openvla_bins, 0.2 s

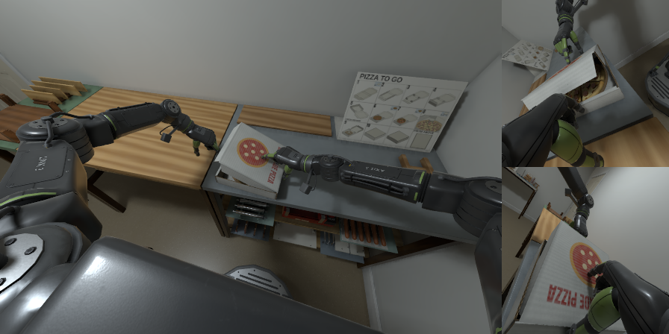R 89 1 675, -35 32 88, -70 -71 -2, 71, tips 16 -12 123, 15 104 124, 7 44 74, -10 40 66, -22 39 60. L -176 -54 731, 1 60 80, -100 -5 5, 57, tips 15 2 125, 15 -96 126, 6 -44 74, -10 -40 66, -21 -39 60. Base. Head 17 53. Camera 1434, 0 -60 -80

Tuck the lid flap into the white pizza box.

128 128 129 127 130 126 182 128 128 128 128 126 129 128 128 128 128 128 128 128 128 128 126 113 122 127 143 114 152 128 128 128 128 128 128 128 128 128 128 128 128 128 128 128 128 128 128 128 128
